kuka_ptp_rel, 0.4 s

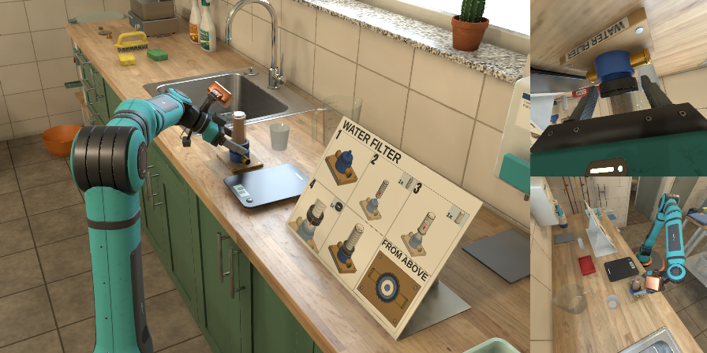R joints -55 8 100 -58 71 99, 611 469 60, 75 -33 -57, 41 91 1, 76. Base. Camera -93 -766 771, 47 73 -50, 84 -54 0

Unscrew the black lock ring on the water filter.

PTP_REL {A1 0.05, A2 4.56, A3 -5.97, A4 3.50, A5 13.23, A6 7.48}
